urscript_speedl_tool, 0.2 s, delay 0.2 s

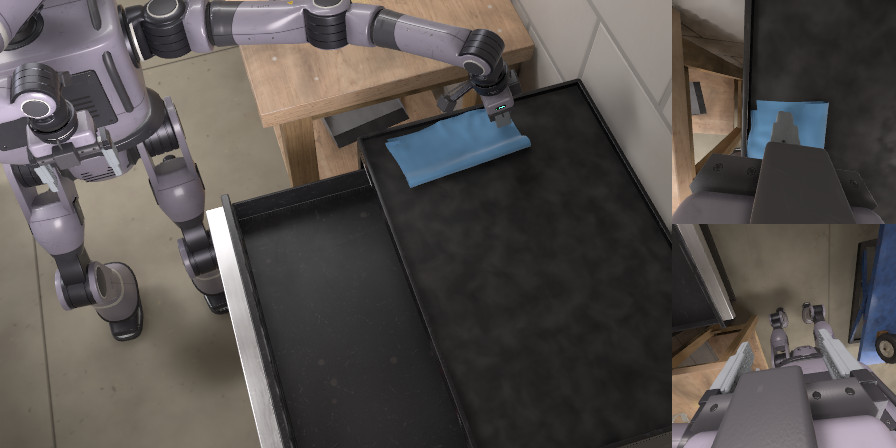R -465 1047 717, 0 100 0, -96 0 -27, 94. L 253 1200 918, 29 95 6, 20 0 -98, 0. Camera 2187, -4 86 50, 100 5 0

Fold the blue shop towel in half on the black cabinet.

speedl(in_tool([0.000, 0.000, 0.000, 0.00, 0.00, 0.00]), a=5) # right
rq_move(0) # right
speedl(in_tool([0.011, 0.047, 0.006, -0.09, 0.12, 0.18]), a=5) # left
rq_move(255) # left
